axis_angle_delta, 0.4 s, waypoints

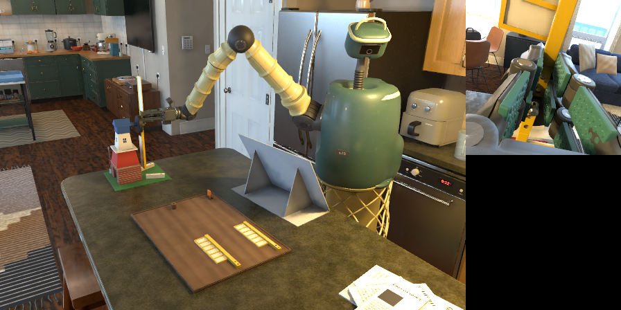R 539 -872 302, 86 -50 3, -50 -86 -8, 13. Base. Camera 1878 414 797, -80 -48 -36, -51 86 0

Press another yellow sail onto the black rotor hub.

position: 0.2 0.4 0.0; rotation: -0.88 0.48 -0.06 7.7; gripper: 0.0
base: 0.0 0.0 0.0
